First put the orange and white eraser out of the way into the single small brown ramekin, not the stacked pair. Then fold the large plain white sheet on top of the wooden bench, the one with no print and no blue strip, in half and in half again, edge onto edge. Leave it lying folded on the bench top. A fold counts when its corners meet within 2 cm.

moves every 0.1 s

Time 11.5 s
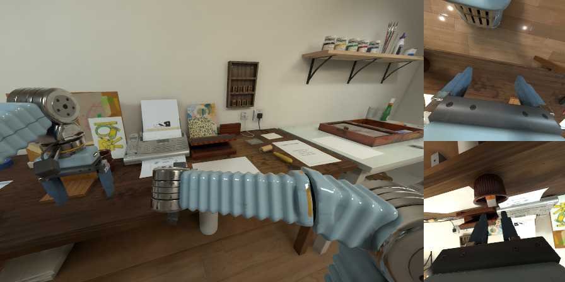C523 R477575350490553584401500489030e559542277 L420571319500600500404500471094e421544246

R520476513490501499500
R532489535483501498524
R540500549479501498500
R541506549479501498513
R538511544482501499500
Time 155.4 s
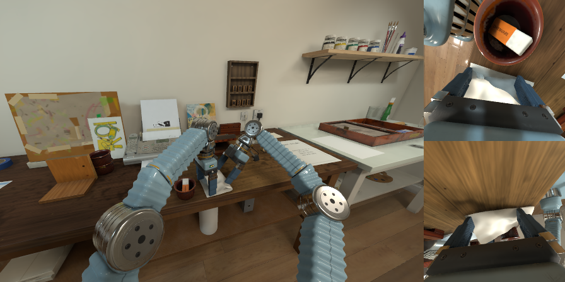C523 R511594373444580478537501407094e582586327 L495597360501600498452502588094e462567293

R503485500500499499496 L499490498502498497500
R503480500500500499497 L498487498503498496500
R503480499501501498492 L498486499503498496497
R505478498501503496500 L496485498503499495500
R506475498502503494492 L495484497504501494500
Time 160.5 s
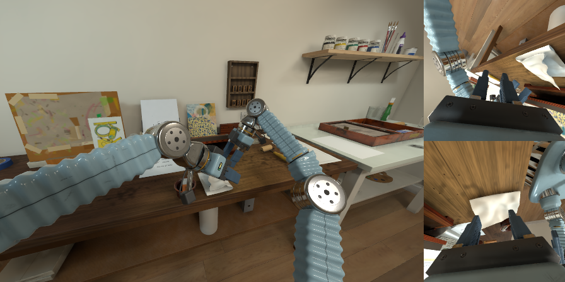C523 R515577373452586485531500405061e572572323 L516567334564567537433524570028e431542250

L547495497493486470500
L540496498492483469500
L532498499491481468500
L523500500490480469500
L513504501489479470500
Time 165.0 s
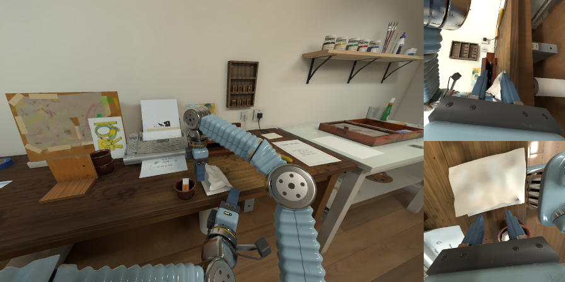C523 R488589364499600500530501404047e546559317 L518585335532505595492600497031e437541249

R501516500501505499500 L501508500
R501512499 L501507500
R501509499 L501507499
R501509499 L501506499
R501509499 L501504499
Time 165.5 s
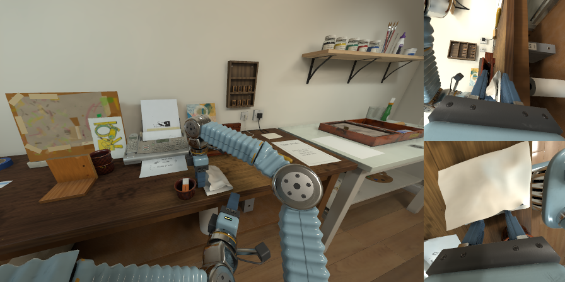C523 R489595364499600501527501404047e549559316 L519589335532505595492600497031e439542253

R501508499
R504504498
R507501496500500499497
R510499495500500499496
R511499495
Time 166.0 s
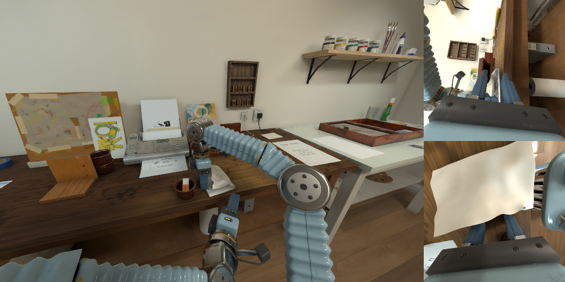C523 R492597363500600501527501404043e552558315 L519590335532505595492600497031e440542253

R511499494500500500503
R510499494
R510499494
R510499495
R507499497
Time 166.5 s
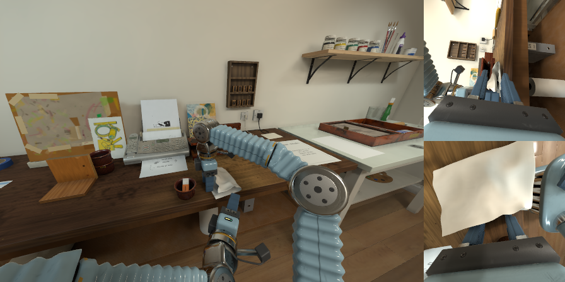C523 R497597360500600501527501404046e557556311 L519590335532505595492600497031e440542253

hold
R500499499
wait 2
L499495505500500500503
L498492512
L496492515
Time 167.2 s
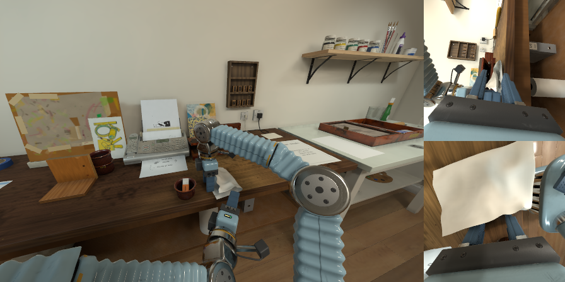C523 R497597360500600501527501404046e557555310 L519588338532505595492600497034e439542253

L496494514
L496496513
L496498512
L497502507
L498504502
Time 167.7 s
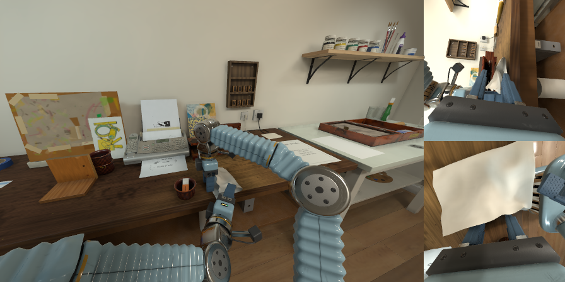C523 R497597360500600501527501404046e557555310 L517588344532506595492600497034e439543256

L500504499
L500504499
hold
hold
hold
L499498501
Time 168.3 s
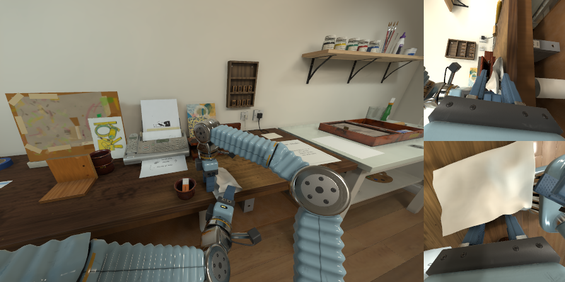C523 R497597360500600501527501404046e557555310 L517590344532505595492600497034e439543257

L498497503
L498497504
L498497504
L498498505
L498498505
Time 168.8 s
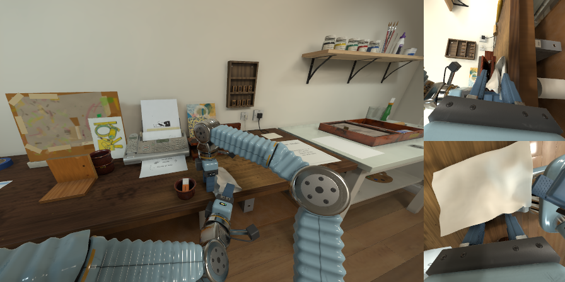C523 R497597360500600501527501404046e557555310 L516589346532505595492600497033e439543258

hold
hold
hold
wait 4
L501499495
L502499490
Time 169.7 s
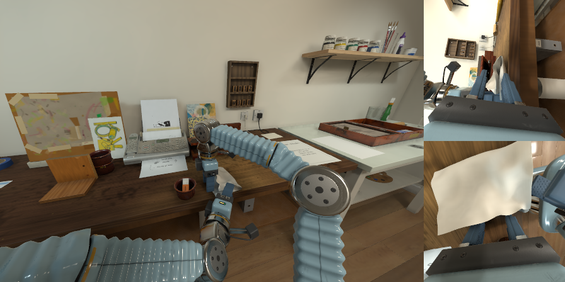C523 R497597360500600501527501404046e557555310 L517589346532505595492600497034e439543258

L503499487
L504499487
L508498491
L511496496
L514495500
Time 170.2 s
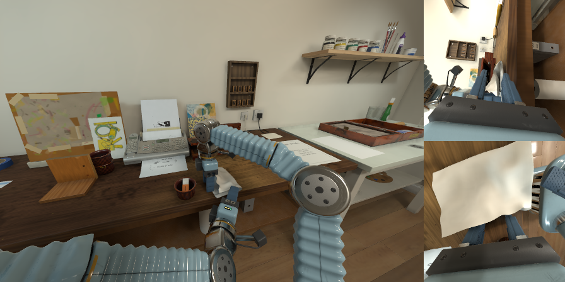C523 R497597360500600501527501404046e557555310 L520589342532506595492600497034e440543257

L515494501
L516494502
L515494502
L510496501
hold
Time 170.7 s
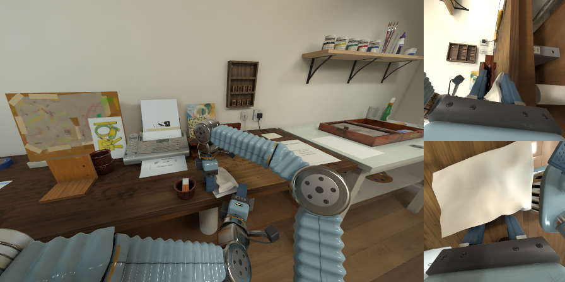C523 R497597360500600501527501404046e557555310 L527587344532506595492600497034e445544260

hold
L499498499
hold
L499498501
L498498505
L496498509
L496498510
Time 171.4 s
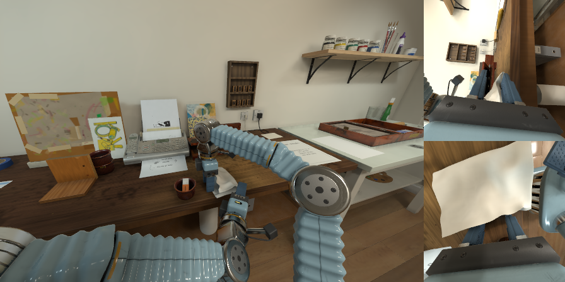C523 R497597360500600501527501404046e557555310 L526587345532505595492600497034e445544261

L496498510
L497498509
L496497508
L495495506
L494494503
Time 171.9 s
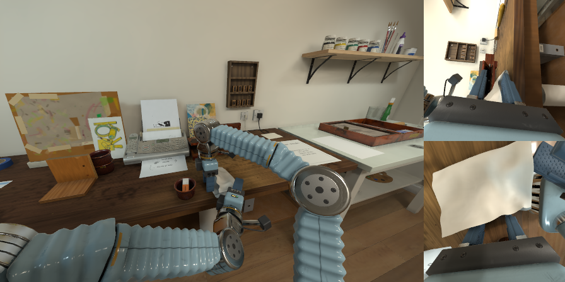C523 R497597360500600501527501404046e557555310 L524586350532506595492600497034e444544262

L493494502
L492495501
L491496500
L491496499
L491496500
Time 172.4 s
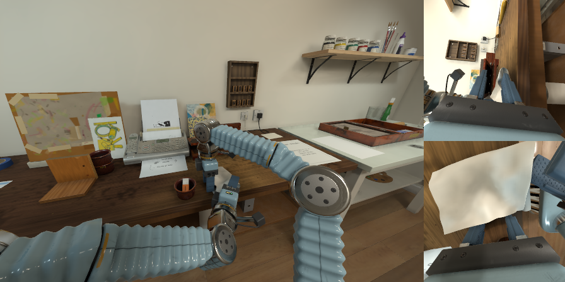C523 R497597360500600501527501404046e557555310 L521585351532505595492600497034e441544260

L491497500
L491498499
L490498499
L490498499
L492498500
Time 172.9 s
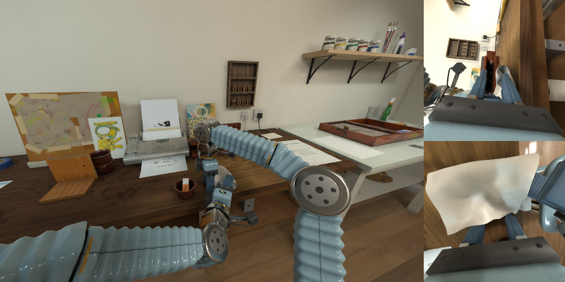C523 R497597360500600501527501404046e557555310 L516584351532505595492600497033e438543258

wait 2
L499499499
hold
L500499499
L504499499
L508499498
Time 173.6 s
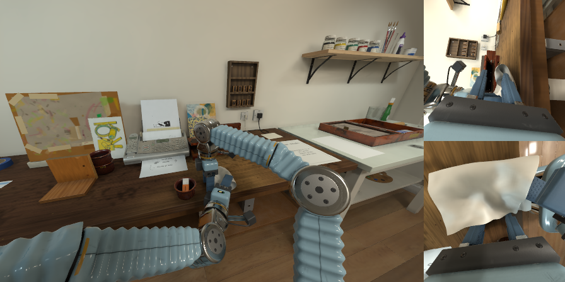C523 R497597360500600501527501404046e557555310 L516584351532505595492600497034e438543258

L511498497
L512498497
L512499498
L511500498
L511501497
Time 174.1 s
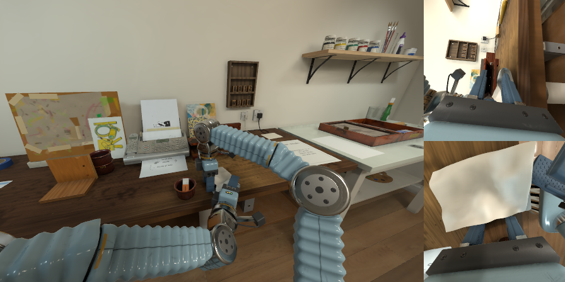C523 R497597360500600501527501404046e557555310 L522584351532506595492600497034e441544260

L510501496
L507503497
L505505497
hold
hold
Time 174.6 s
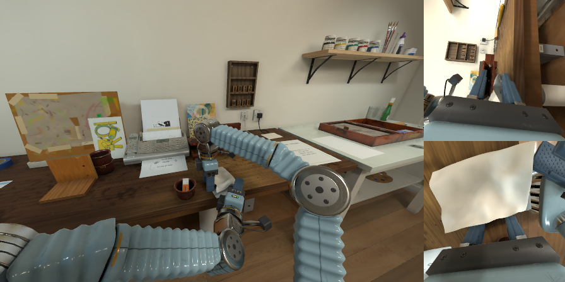C523 R497597360500600501527501404046e557555310 L525587350532505595492600497034e444544262

L500499499
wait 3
L495499497
L491499494
L489499494
L490499496
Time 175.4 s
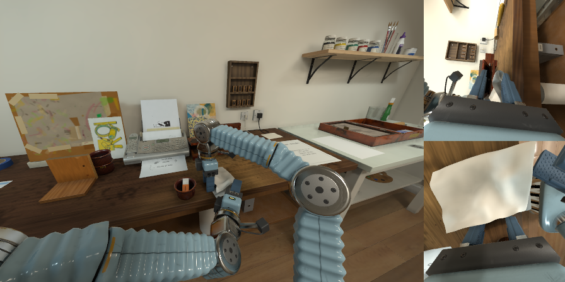C523 R497597360500600501527501404046e557555310 L523587348532505595492600497034e442544260

L492499501
L494499506
L496498509
L496498509500500500503
L496498509500500500503
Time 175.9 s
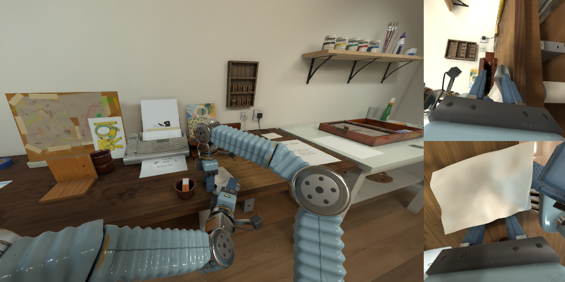C523 R497597360500600501527501404046e557555310 L520587351532506595492600497037e441544261

L496498509
hold
L499499501
L500499499
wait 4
L499499500
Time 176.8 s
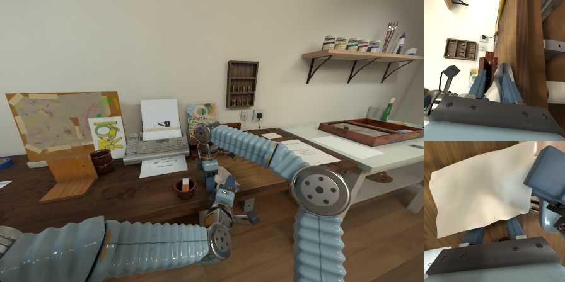C523 R497597360500600501527501404046e557555310 L519587354532506595492600497037e441544262

L499499501501500500492
hold
hold
L500499499500500500492
hold
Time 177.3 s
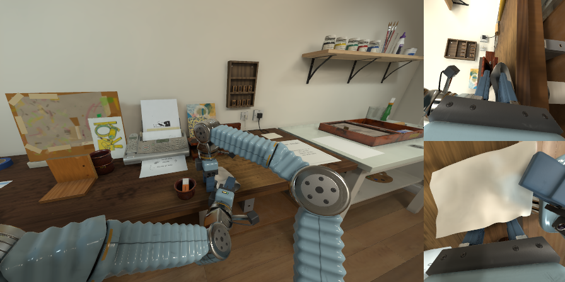C523 R497597360500600501527501404046e557555310 L519587354532505595492600498021e441545262

L500499499500500500492
hold
L499498499500500500494
hold
L499498499500500500497
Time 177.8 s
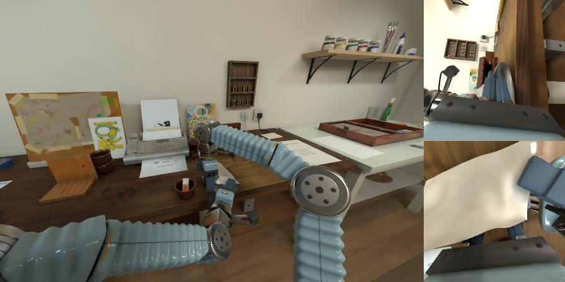C523 R497597360500600501527501404046e557555310 L519587354532505595492600497005e441545262

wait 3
L500499499500500500497
hold
hold
L500498499
hold
hold
R500500499
L501498499500500502500
L504497499498500506500
